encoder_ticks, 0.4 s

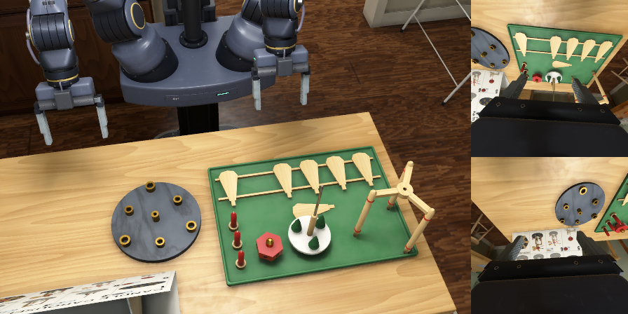R joints 15 0 10 110 -23 43 4, 454 -303 242, 45 0 -89, 0 100 0, 110. L joints -26 7 -4 108 -32 54 34, 444 155 262, 38 0 -92, 0 100 -1, 95. Torso joints 530. Base. Camera 1182 -77 1082, -59 10 -80, 16 99 1
2220,2049,2166,3302,1784,2533,2093,110,1751,2123,2001,3281,1689,2666,2440,95,530,0,0,2048

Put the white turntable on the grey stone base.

2259,2122,2118,3360,1741,2215,2082,110,1777,2139,1957,3341,1537,2456,2523,92,530,0,0,2048
